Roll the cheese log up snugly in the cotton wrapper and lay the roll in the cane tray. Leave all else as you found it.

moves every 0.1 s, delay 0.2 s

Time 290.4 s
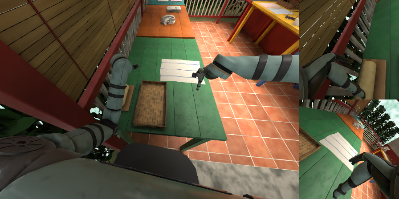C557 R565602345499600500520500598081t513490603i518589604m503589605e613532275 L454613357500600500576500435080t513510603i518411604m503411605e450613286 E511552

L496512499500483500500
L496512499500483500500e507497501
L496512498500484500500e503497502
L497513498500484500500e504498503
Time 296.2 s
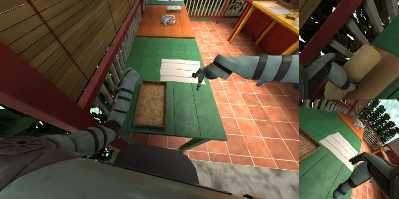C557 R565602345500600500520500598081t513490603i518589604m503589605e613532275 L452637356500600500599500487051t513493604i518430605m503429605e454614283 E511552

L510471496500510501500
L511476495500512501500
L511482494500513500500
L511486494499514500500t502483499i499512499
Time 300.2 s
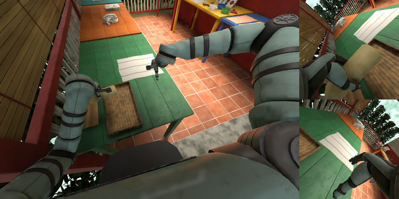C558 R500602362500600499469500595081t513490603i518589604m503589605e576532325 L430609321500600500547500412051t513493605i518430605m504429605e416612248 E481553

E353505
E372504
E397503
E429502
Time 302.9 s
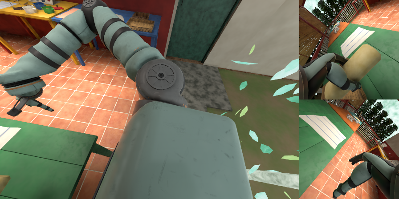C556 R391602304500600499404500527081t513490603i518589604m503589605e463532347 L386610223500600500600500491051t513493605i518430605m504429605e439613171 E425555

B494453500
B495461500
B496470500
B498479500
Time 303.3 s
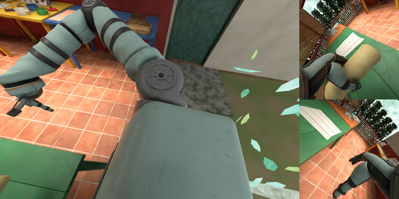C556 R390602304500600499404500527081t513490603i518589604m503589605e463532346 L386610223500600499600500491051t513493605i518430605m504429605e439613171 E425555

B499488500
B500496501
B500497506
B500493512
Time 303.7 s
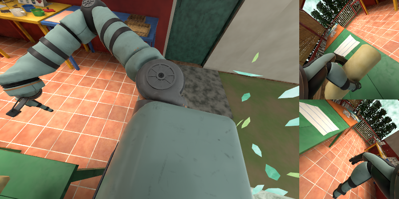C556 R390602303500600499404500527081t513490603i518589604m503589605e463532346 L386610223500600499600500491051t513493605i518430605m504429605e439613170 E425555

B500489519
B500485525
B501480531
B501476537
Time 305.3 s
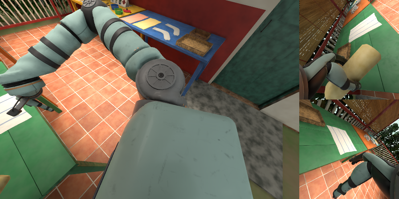C556 R390602304500600500404500527081t513490603i518589604m503589605e463533348 L386610224500600500600500491051t513493605i518430605m504429605e439613172 E425555

B504448584
B504448584
B504448584
B504448583
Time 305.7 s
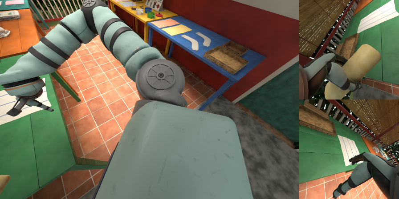C556 R390602304500600499404500527081t513490603i518589604m503589605e463533348 L386610223500600500600500491051t513493605i518430605m504429605e439613172 E425555

B504449582
B504450580
B503451578
B503453576
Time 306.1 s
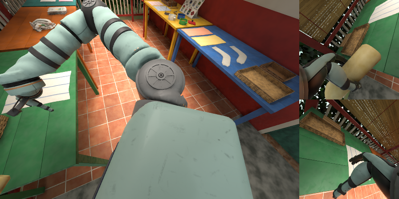C556 R390602304500600499404500527081t513490603i518589604m503589605e463533348 L386610223500600500600500491051t513493605i518430605m504429605e439613172 E425555

B503455573
B503457569
B503459565
B502462560
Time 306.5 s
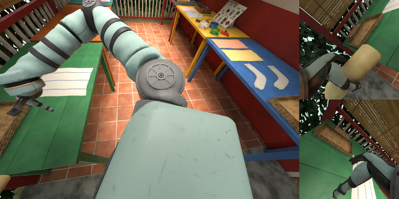C556 R390602304500600499404500527081t513490603i518589604m503589605e463533347 L386610223500600500600500491051t513493605i518430605m504429605e439613172 E425555

B502465556
B502469551
Lt502483499i500512499m499506499 B501472545
B501475539
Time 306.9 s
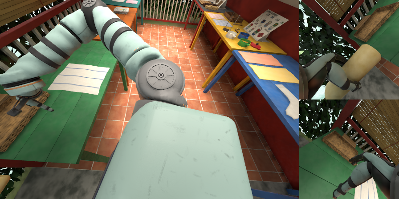C556 R391602304500600499404500527081t513490603i518589604m503589605e463532347 L386610223500600500600500491051t513493605i518430605m504429605e439613171 E425555

B501479534
B500483528
B500487522
B500491515
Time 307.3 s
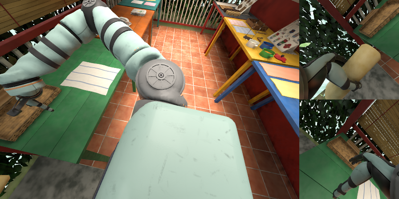C556 R391602304500600499404500527081t513490603i518589604m503589605e463532347 L386610223500600500600500491051t514494605i518430605m503429605e439613171 E425555

Lt500483498 B500494508
hold
B501495500
B503488500
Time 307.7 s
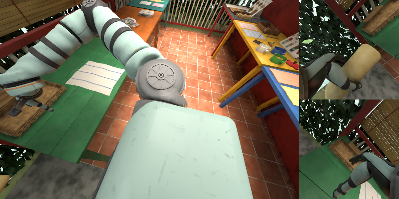C556 R391602304500600499404500527081t513490603i518589604m503589605e464532347 L387610223500600500600500491051t514494605i518430605m503429605e440613172 E425555

B504480500
B505473500
B506466500
B508460500
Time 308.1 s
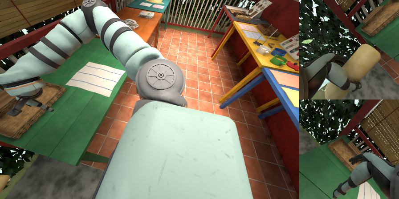C556 R391602305500600500404500527081t513490603i518589604m503589605e464533350 L387610224500600500600500491051t514493604i518430605m503429605e440613174 E425555

B509455500
B510449500
B511444500
Lt499483499 B512440500
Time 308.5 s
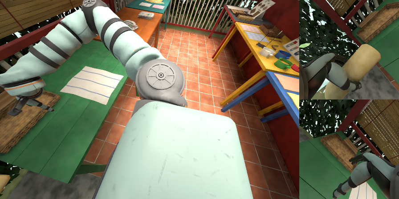C556 R391602304500600500404500527081t513490603i518589604m503589605e464533348 L386610224500600500600500491051t514493604i518430605m503429605e439613172 E425555

B512436500
B513434500
B513432500
B513430500
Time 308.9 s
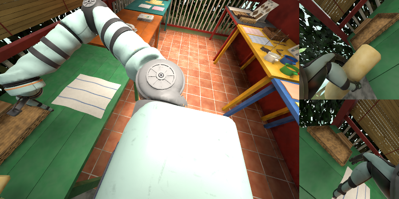C556 R391602304500600500404500527081t513490603i518589604m503589605e464533348 L387610224500600500600500491051t513494605i518430605m503429605e440613173 E425555

B514430500
B514431500
B513432500
B513434500
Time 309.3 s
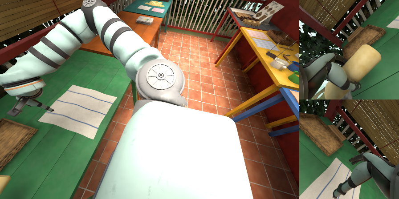C556 R391602304500600499404500527081t513490603i518589604m503589605e464532348 L386610223500600500600500491051t512494605i518430605m503429605e439613172 E425555

B513436500
B512440500
B510444500
B510449500
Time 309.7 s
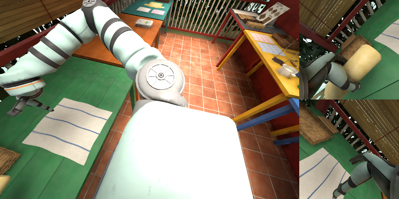C556 R391602304500600499404500527081t513490603i518589604m503589605e464532347 L387610223500600500600500491051t512494605i518430605m503429605e440613172 E425555

B509454500
Lt502482498 B508460500
B506466500
B505473500
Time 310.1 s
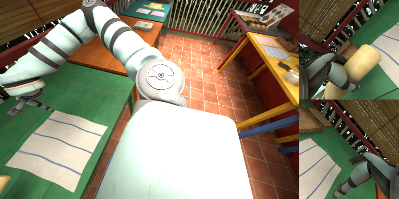C556 R391602304500600499404500527081t513490603i518589604m503589605e464532347 L387610223500600500600500491051t512494605i518430605m503429605e439613171 E425555

B504480501
B503488500
B501495500
hold
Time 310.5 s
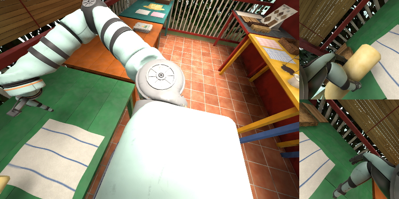C556 R391602304500600499404500527081t513490603i518589604m503589605e463532346 L386610223500600499600500491051t513493605i518430605m503429605e439613170 E425555

hold
hold
hold
hold
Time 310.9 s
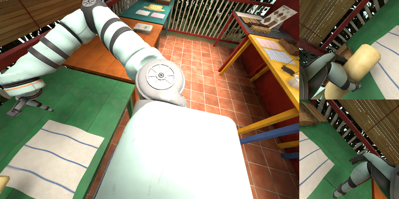C556 R391602304500600500404500527081t513490603i518589604m503589605e464532348 L387610223500600500600500491051t513493605i518430605m503429605e440613172 E425555

hold
hold
hold
Lt500483499m501506499 E505500
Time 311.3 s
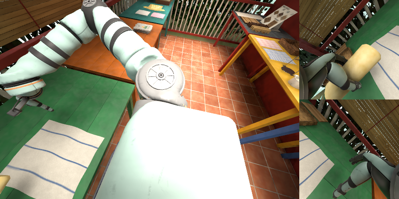C556 R391602304500600499404500527081t513490603i518589604m503589605e464532347 L387610223500600500600500491051t513493605i518430605m503429605e440613172 E425555

E524500
E553500
E586500
E615500
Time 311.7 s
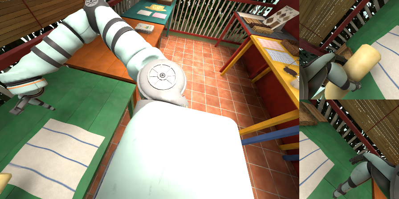C556 R393602307500600499404500529081t513490603i518589604m503589605e467532349 L386610227500600500599500488051t513494605i518430605m504429605e438613174 E427555

E636500
E649500
E650500
E642500
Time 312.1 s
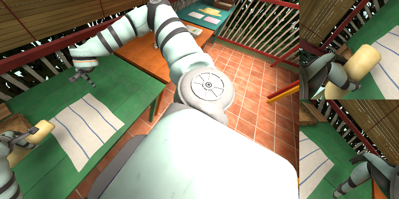C558 R435602346500600499426500568081t513490603i518589604m503589605e520532351 L395609276500600500585500447051t513494605i518430605m504429605e419612206 E452555

E622500
E595500
E560500
hold
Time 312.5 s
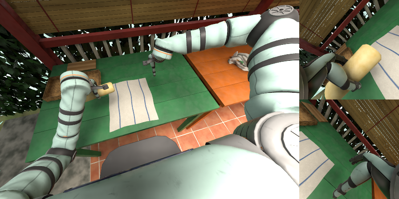C559 R515601362500600500480500598081t513490603i518589604m503589605e587531317 L441609329500600500537500407051t513494605i518430605m504429605e419612258 E488555

hold
hold
hold
hold
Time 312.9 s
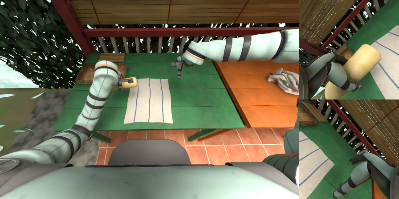C560 R541601356500600500500500600081t513490603i518589604m503589605e602531297 L462609339500600500518500402051t513494605i518430605m504429605e426612274 E500555

hold
L506501498500501500500
L513505497500502500500
L521509497500503500500
L526512496500504500500
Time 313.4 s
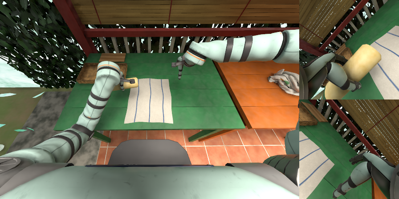C560 R541601356500600500501500600081t513490603i518589604m503589605e603531297 L464610339500600500516500401051t513494605i518430605m504429605e427612274 E500555

L528513496500505500500t502483498
L529513496500505499500
L529513495500505499500e504498505
L529513495500505499500
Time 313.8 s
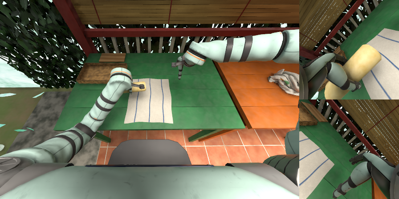C560 R541601356500600500501500600081t513490603i518589604m503589605e602531297 L476616338499600500510500400051t513494605i518430605m504429605e429612275 E500555

L528514496500505499500
L528515496500505500500
L526518496500504500500
L523521497
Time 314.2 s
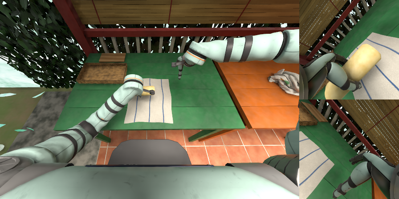C560 R541601356500600500501500600081t513490603i518589604m503589605e602531297 L488624336500600499503499400051t514493604i518430605m504429605e432612276 E500555

L519522498500502499500
L516523498e500497504
L510520497501501499500
L505515498
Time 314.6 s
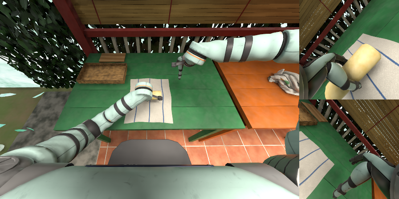C560 R541601356499600500501500600081t513490603i518589604m503589605e602531297 L498634335499600499499499400051t514493604i518430605m504429605e435612277 E500555

L501508499
L499504499
L499504499
L499505499
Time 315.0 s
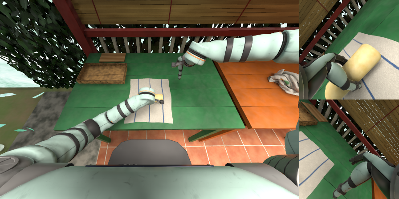C560 R541601356499600500501500600081t513490603i518589604m503589605e602531297 L501641335500600500498500400051t514493604i518430605m504429605e435611277 E500555

L499506499
L499506499
L499504499
L500502499
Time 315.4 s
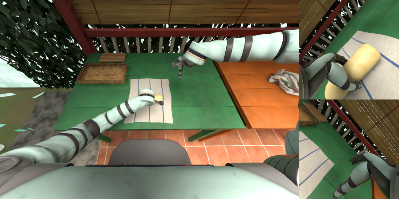C560 R541601356499600500501500600081t513490603i518589604m503589605e602531297 L500645335500600500498500400051t514493604i518430605m504429605e434612277 E500555

hold
hold
hold
L499499499t500491500i500506500m500503500
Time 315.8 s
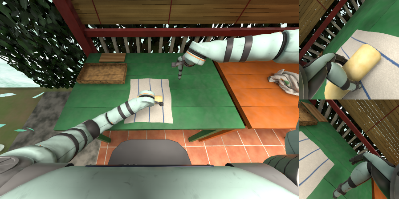C560 R541601356499600500501500600081t513490603i518589604m503589605e602531297 L501646335500600500498500400051t514493604i518430605m504429605e434612277 E500555

Lt499500500i500501500m500501500
Lt500501500i500499500m500499500
Lt500501500i500498500m500498500
Lt500501500i500498500m500497500
Lt500502500i500497500m500497500
